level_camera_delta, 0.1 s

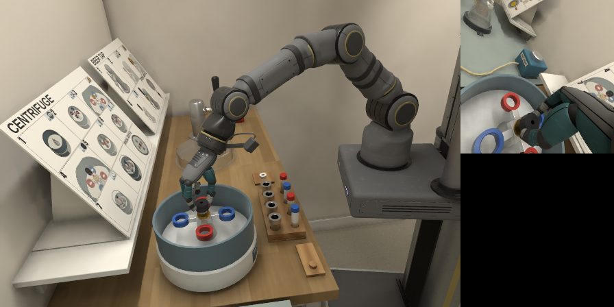R -99 414 565, 0 100 0, -80 0 -59, 14, tips 15 20 104, 13 56 106, 6 38 59. Base. Camera 563, -4 47 88, 100 9 0

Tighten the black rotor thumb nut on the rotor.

R500500500500500500506t499496500i501504500m500500499 B500500500
